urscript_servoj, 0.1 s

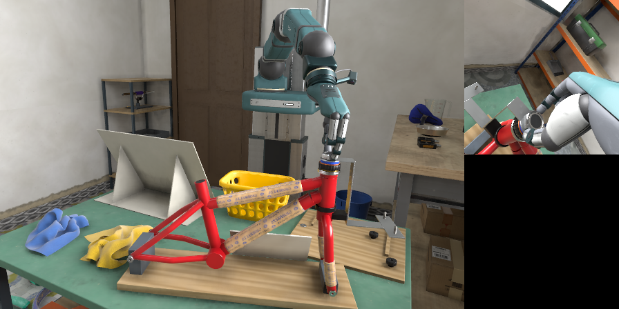R joints -26 63 46 34 0, 756 352 1069, -1 0 -100, 90 43 0, 19, tips 16 22 124, 15 68 125, 6 44 70. Torso joints 757. Base. Camera 1446 431 1234, -89 -39 -26, -40 91 2
servoj([-0.4486, 1.1031, 0.8074, 0.5894, 0.0050])
rq_move(205)
set_thumb([0.016, 0.022, 0.124])
set_index([0.015, 0.068, 0.125])
set_middle([0.006, 0.044, 0.070])
set_torso([0.757])
set_base([0.000, 0.000, 0.0000])

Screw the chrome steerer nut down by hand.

servoj([-0.4484, 1.1040, 0.8048, 0.5920, 0.0059])
rq_move(193)
set_thumb([0.008, 0.020, 0.124])
set_index([0.022, 0.070, 0.125])
